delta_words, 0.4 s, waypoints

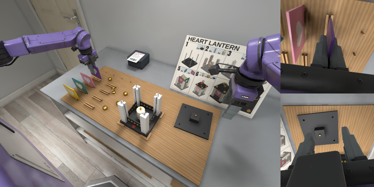R 283 389 285, 0 100 0, -38 0 -92, 55. L -312 492 673, 0 100 0, 59 0 81, 7. Base. Camera 580, -4 73 69, 100 5 0

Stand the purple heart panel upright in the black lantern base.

R near 1 tipaway 0 L right 77 up 60 near 82 cw 27 close 7 B500500500
